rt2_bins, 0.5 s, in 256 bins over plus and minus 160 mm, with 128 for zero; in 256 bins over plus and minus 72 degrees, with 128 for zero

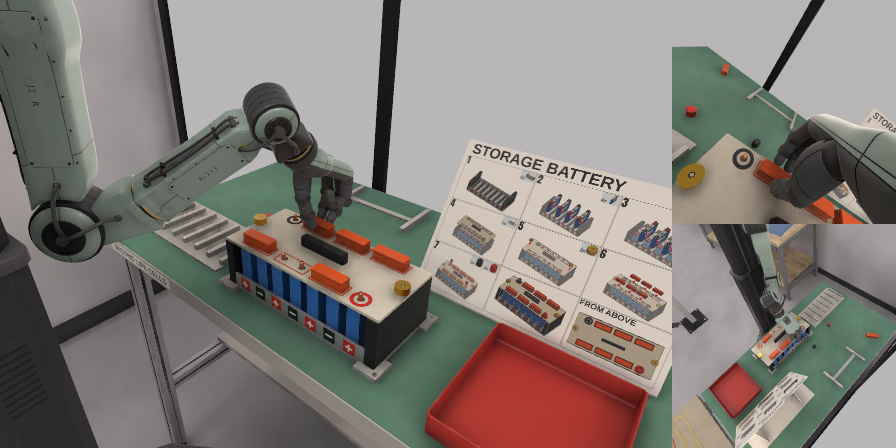R 394 -176 995, 1 1 -100, 100 -9 1, 20, tips 19 36 149, 31 75 150, 8 75 150, -13 48 78. Base. Camera -206 -645 1414, 71 51 -49, 59 -81 2

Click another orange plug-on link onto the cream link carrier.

0 128 128 147 128 128 128 198 128 122 128 128 132 128 128 132 128 128 128 128 128 128 128
